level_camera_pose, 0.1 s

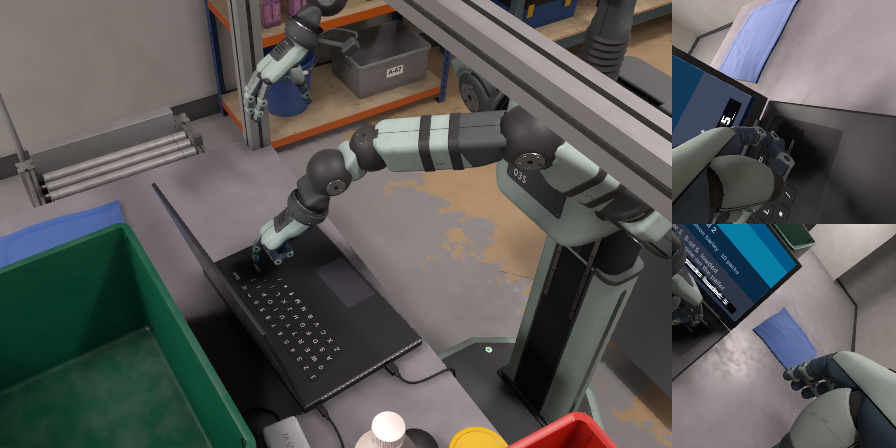R -95 676 976, 0 100 0, -87 0 -49, 81, tips 13 -10 103, 18 89 104, 3 90 105, -11 90 102. L -84 846 782, 14 99 2, 98 -14 16, 0, tips 28 -65 79, 24 -92 101, 4 -34 54, -9 -32 49. Camera 1932, 0 70 71, 100 0 0
R476669494500600500413500451081t500500500i500500500m500500500r500500500 L479711445514599502598486516000t500500500i500500500m500500500r500500500

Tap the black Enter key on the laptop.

L479713446514599502598486516000t500500501m500501500r500501501
